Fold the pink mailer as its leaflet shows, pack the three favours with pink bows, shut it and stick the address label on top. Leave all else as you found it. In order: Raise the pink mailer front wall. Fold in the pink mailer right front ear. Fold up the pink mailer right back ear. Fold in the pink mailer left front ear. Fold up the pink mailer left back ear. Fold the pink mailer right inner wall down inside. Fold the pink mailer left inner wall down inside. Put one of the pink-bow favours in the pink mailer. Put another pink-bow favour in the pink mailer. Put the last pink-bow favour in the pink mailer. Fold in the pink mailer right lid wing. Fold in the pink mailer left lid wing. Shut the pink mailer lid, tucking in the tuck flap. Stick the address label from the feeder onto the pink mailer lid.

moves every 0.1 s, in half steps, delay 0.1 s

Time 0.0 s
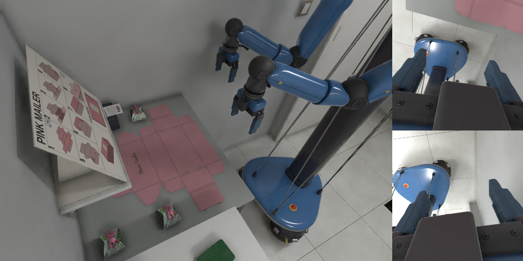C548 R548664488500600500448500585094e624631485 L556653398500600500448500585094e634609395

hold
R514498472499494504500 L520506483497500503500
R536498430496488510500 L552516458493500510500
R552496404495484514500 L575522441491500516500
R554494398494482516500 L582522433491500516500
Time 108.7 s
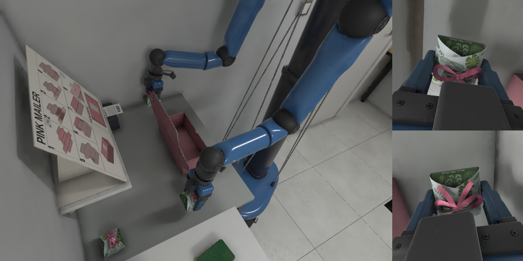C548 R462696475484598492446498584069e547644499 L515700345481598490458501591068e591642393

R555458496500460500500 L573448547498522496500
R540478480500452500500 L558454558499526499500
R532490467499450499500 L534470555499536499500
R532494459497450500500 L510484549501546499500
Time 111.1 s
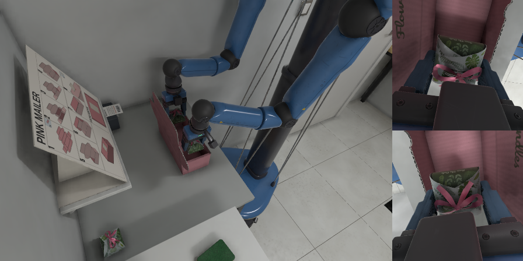C548 R492689437508599485411500454069e551645493 L512689398492598516589500546068e594644404

L506498503
L503498500
hold
hold
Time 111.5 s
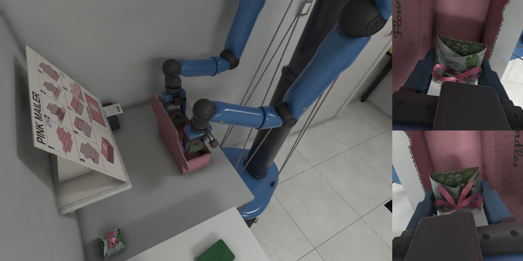C548 R492689437508599485411500454069e551645493 L512688398492598516589500546068e594644404

R501526499 L499526501
R503552497 L499552501
R503560494 L497560503
R501556493 L497558503
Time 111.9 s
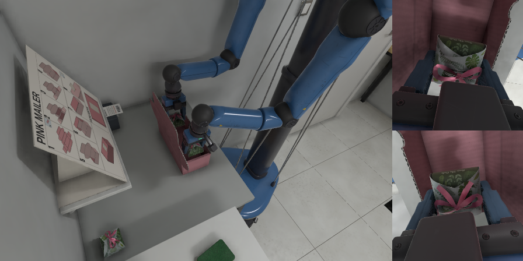C548 R492697437508599485411500454069e551645493 L512696398492598516589499546068e595644404

R504552496 L497554503
R503548497 L497548503
R501542499 L500540503
R501534499 L500534503
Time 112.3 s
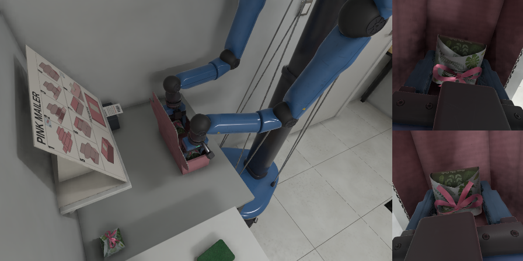C548 R492709436508599485411500454069e551645493 L511708399492598516589499546068e594644404

R501528499 L501530501
R503524500499500501514 L500526500500500500514
R501514501500500500509 L500514500500500500510
R500504500
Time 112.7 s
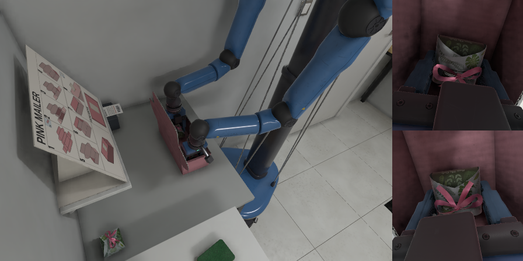C548 R493715436508599485411500454069e551645493 L511714399492598516589499546070e594644404

hold
R500492500 L501494499
R499458501 L503460497
R497422503 L503424497
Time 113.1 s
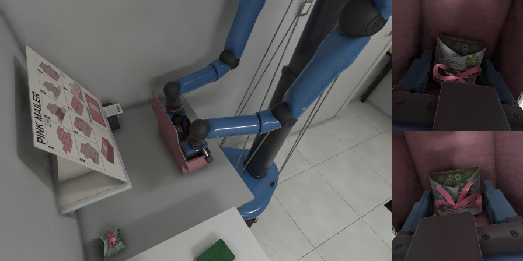C548 R493713436508599485411500454078e551645493 L511713399492598516589499546078e594644404

R497406506 L504406496
R496408510500502500500 L505408491500498500516
R494424519496512502500 L511426475497486503500
R491440527492526503500 L522446458497470506500
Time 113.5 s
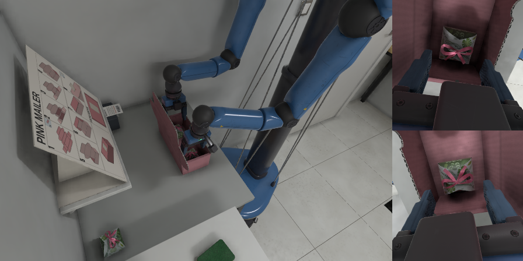C548 R491693437507598484410499456078e551645493 L512693397491598515588501548078e595644404

R489456536490536505500 L532462443499458510500
R488464543488544505500 L539474436499450513500
R487468545486546506500 L542478433498448511500
R487468545488546508500 L542478433496448513500
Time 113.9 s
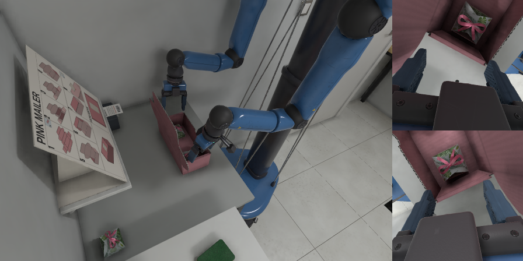C548 R489684446497597475401493485078e557646499 L520685384479597509567508574094e604646404

R485466540488548508500 L539480433496446513500
R483462536485548508460 L538482432496446513500
R480454531483544507460 L535480432496448513500
R477444525482544508460 L533478433498448511500
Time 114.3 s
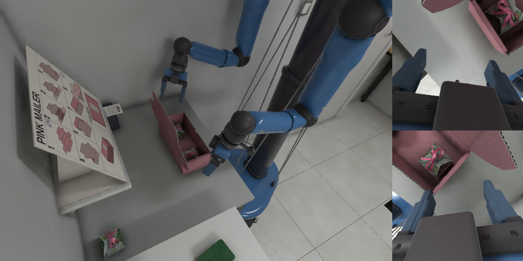C548 R485675455481593468403487522078e565647504 L528681369468595496530514594094e614647408

R474436517482544508500 L521476435498448511500
R474430508481544507500 L502474438498452514500
R472426507479544508462 L467466438498464517500
R472426507479544508500 L435458438502474518500
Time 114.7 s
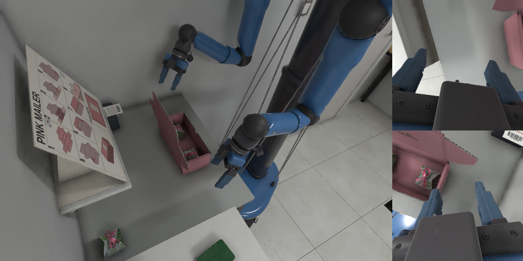C548 R480661458464586464417488555047e567646505 L531675355462591482492516598094e616646409

R471428506479542508500 L416456443504480520500
R471428506481542507500 L411458449502482518500
R472426507479544505500 L408456452502482518500
R475430507481540507500 L408456452504482520500
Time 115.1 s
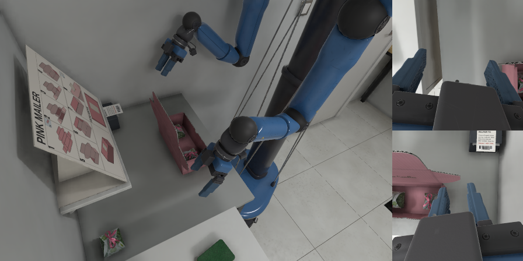C548 R474644460447578466441495580030e564647503 L512666342453585477474511596094e603645400

R486458504488524505500 L410456454503484521500
R496488502496508502500 L410456454501484520500
R500498500 L408458455502482518500
L416462459502484518500
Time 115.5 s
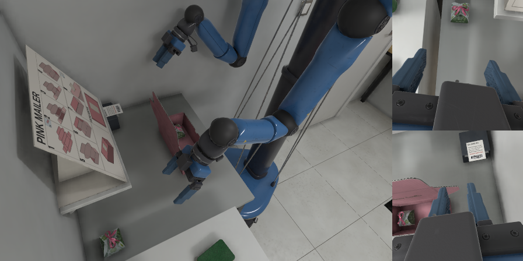C548 R471637460440574469454500589030e561646502 L492656332444578472460504592094e588641390

L449476476501490511500
L485492492
L501498501
hold
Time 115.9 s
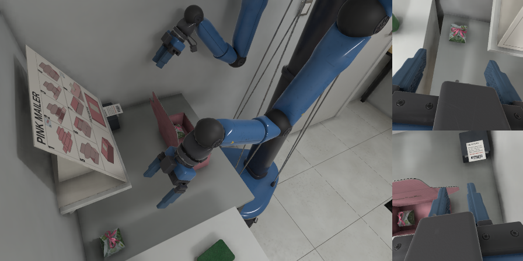C548 R471637460440574469454500589030e561646502 L482652327441575469454500589094e580637386

hold
hold
R499504499 L499504499
R499510499e501510501 L500510500e500510500
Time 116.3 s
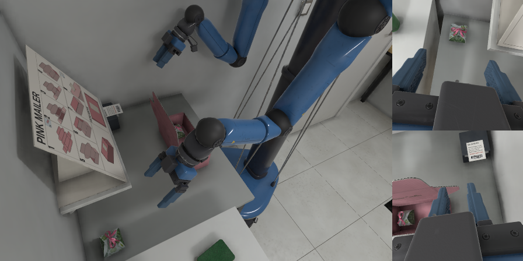C548 R471637460440574469454500589030e561646502 L483652327441574469454501589094e580637386

R500518500e500522500 L500520500e500522500
R501528501e500532500 L500528500e500532500
R500538500e501538501 L500536500e500538500
R500546500e506540503 L500546500e501542501
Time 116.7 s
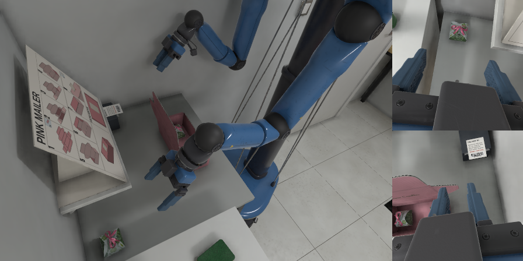C548 R471642460440574469454500589030e561650502 L483657327441574469454501589094e580641386

R500548500e507540504 L500550500e504542501
R500542500e504540501 L500544500e501540501
R501538501e501540501 L501538501e500540500
R501538501e501540501 L501538501e500540500
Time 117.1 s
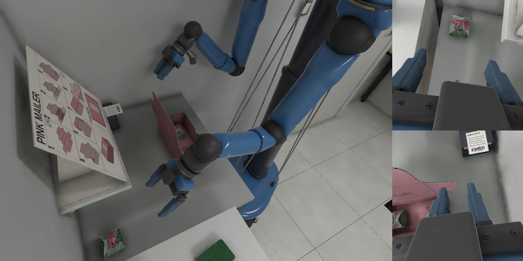C548 R471652460440574469454500589030e562659502 L483668327441574469454501589094e581650386

R500542500e501540501 L501540501e500540500
R500540500e500540500 L500538500e500540500
R500538500e500540500 L500538500e500540500
R500536500e500540500 L500538500e500540500
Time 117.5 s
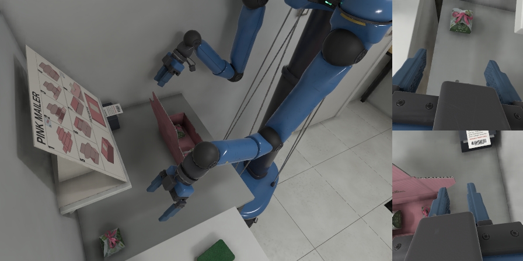C548 R471662460440574469454500589030e562668502 L483677327441574469454501589094e581659386

R500538500e500540500 L500540500e500540500
R500538500e500540500 L500536500e500540500
R500538500e500540500 L500536500e500540500
R500538500e500540500 L500538500e500540500
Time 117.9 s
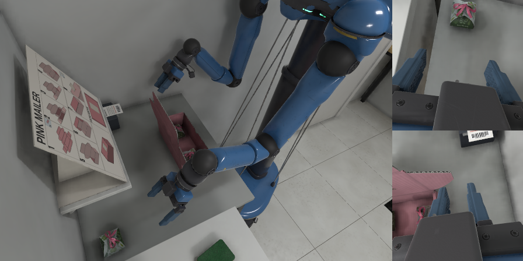C548 R471670460440574469454500589030e562677502 L483685327441574469454501589094e581668386

R500538500e500540500 L500540500e500540500
R500538500e501540501 L500540500e500540500
R501538501e501540501 L500538500e500540500
R501540501e501540501 L501538501e500540500
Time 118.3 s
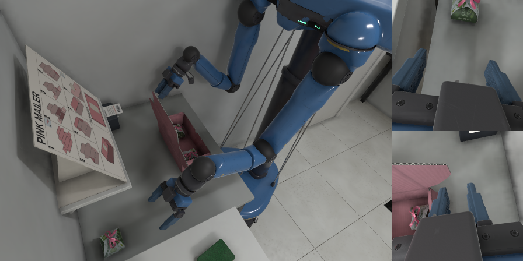C548 R471679460440574469454500589030e562686502 L483694327441574469454501589094e580677386

R500538500e500540500 L501538501e500540500
R500536500e499540499 L500536500e500540500
R500528500e493540496 L500528500e497538497
R500518500e493530496 L500518500e497530497
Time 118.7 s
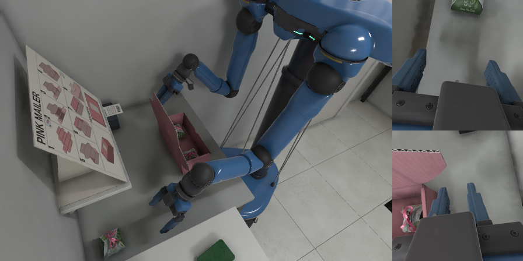C548 R471688460440574469454500589030e562695502 L483703327441574469454501589094e580686386

R500508500e496514499 L500508500e499514499
hold
hold
hold
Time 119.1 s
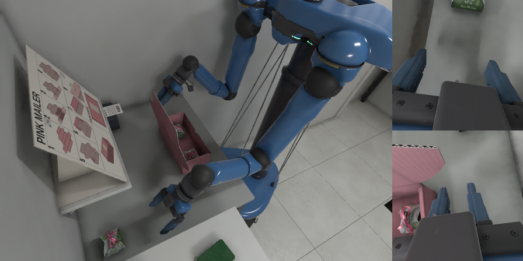C548 R471689460440574469454500589030e561699502 L483704327441574469454501589094e580690386

hold
L474508487501502501500
L446512476
L438512473500502500500
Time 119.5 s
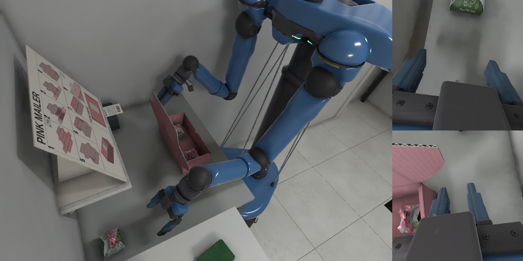C548 R471689460440574469454500589030e561699502 L479705325440574470455500589094e579688385

L438514473
L439512475500502500500
L442512475
L442512475500502500500
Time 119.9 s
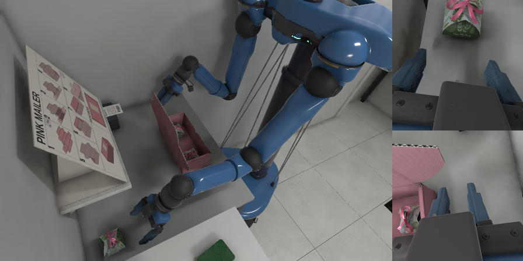C548 R471689460440574469454500589030e561699502 L465708320440575471456500590094e568681379

L442514475
L451516477
L459520482
L464522483
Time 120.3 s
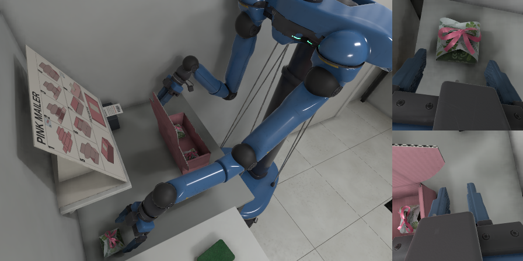C548 R471689460440574469454500589030e561699502 L453712314440575472457500590094e558670373

L468520485
L481512491
hold
hold
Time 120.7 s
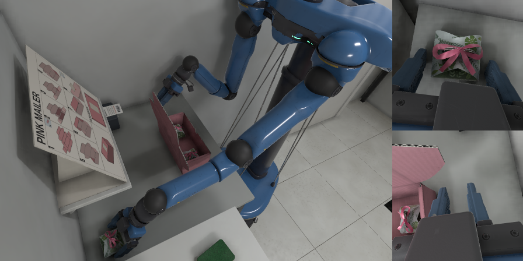C548 R471689460440574469454500589030e561699502 L447716312440575472457500590094e551661369

L500498500499500501469
hold
hold
hold
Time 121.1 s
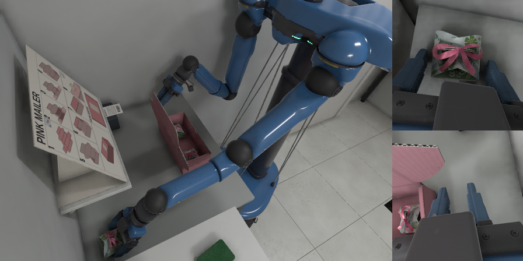C548 R471689460440574469454500589030e561699502 L447716312439574471457500590083e551661370

hold
hold
L503498503
L515488508
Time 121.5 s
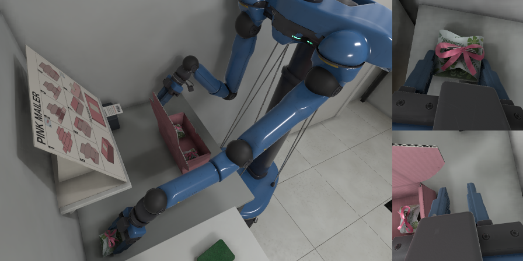C548 R471689460440574469454500589030e561699502 L447716312439574471457500590068e551661370

L529478515
L548478522
L564482528
L575488533
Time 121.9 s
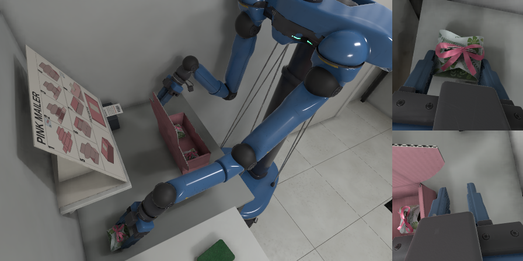C548 R471689460440574469454500589030e561699502 L455712316439574471457500590068e558671373

L583492537
L585494537
L587494535
L587494535
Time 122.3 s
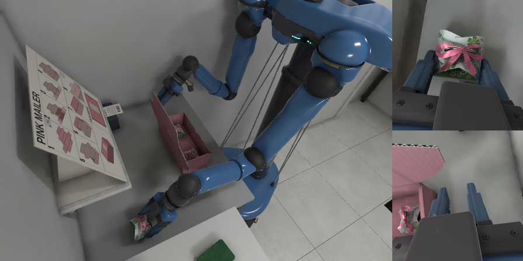C548 R471689460440574469454500589030e561699502 L474709324439574471457500590068e573685381

L580494534
L549498520
L516500506
hold
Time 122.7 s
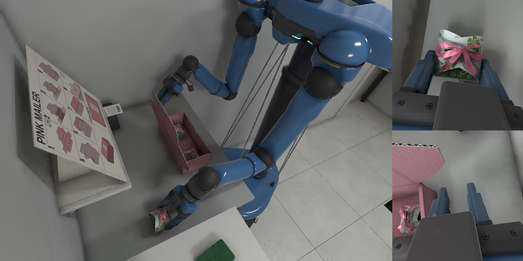C548 R471689460440574469454500589030e561699502 L488708329439574471457500590068e585692388

hold
hold
hold
R500494500 L500494500
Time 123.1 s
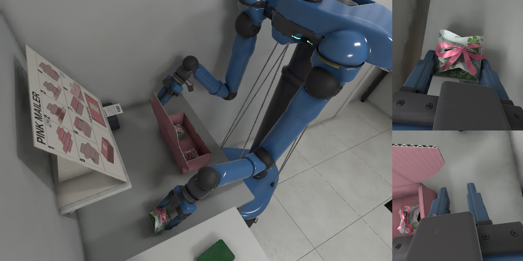C548 R471689460440574469454500589030e561699502 L487709329439574471457500590068e585692388

R500484500e501486501 L500484500e499484499
R500474500e504472501 L500474500e500470500
R501466501e504462501 L500464500e500462500
R501458501e500460500 L501456501e499460499
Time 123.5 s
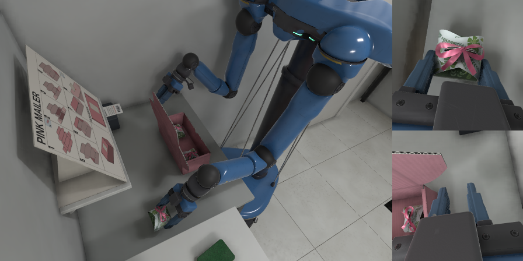C548 R471685460440574469454500589030e561696502 L487704329439574471457500590068e585689388

R500448500e493458496 L501448501e497458497
R500450500e494460497 L500452500e497458497
R500456500e500460500 L500458500e499458499
R500458500e500458500 L500456500e499458499
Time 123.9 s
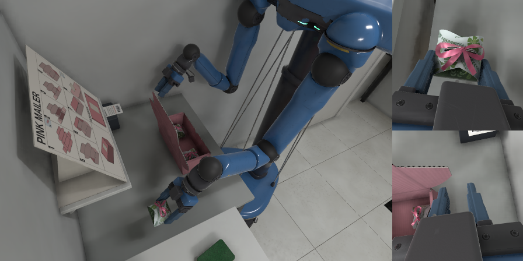C548 R471674460440574469454500589030e559686501 L487694329439574471457500590068e585680388

R500456500e500458500 L500456500e499458499
R500456500e500458500 L500456500e499458499
R500458500e501458501 L500456500e499458499
R500462500e504460501 L500460500e501458499
